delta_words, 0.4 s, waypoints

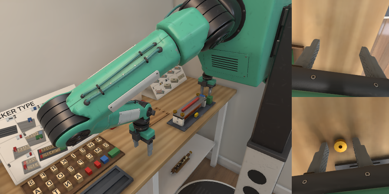R 388 677 1208, 0 100 0, 74 0 -67, 44. L -43 632 652, -1 100 0, 74 0 -68, 73. Base. Camera 694, -2 49 87, 100 5 0

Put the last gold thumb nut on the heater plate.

R down 3 tipaway 0 close 33 L right 0 B500500500
